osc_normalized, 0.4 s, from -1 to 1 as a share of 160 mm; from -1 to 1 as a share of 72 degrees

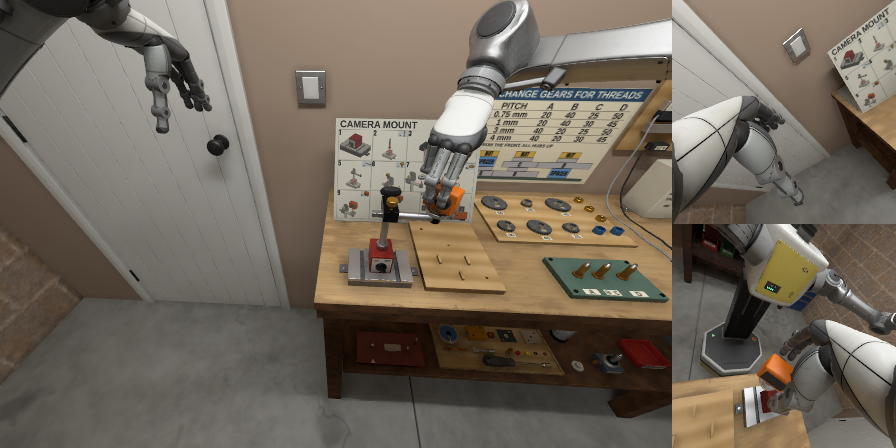R 526 -166 255, 1 1 -100, -80 59 0, 69, tips 12 8 134, 26 93 136, 7 94 135, -11 43 71. L 586 292 354, 0 0 -100, -100 0 0, 104, tips 9 10 133, 25 -112 135, 7 -113 135, -11 -113 131. Base. Camera 141 5 486, 77 4 -64, 5 -100 0

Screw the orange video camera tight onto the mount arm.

[0.005, 0.006, -0.002, 0.000, -0.001, 0.700, -0.33, 0.000, 0.000, 0.000, 0.000, 0.000, 0.000, 0.000, 0.000, 0.000, 0.000, 0.000, 0.000, 0.000, 0.005, -0.001, 0.000, 0.000, 0.000, -1.00, 0.000, 0.000, 0.000, 0.000, 0.000, 0.000, 0.000, 0.000, 0.000, 0.000, 0.000, 0.000, 0.000, 0.000, 0.000]
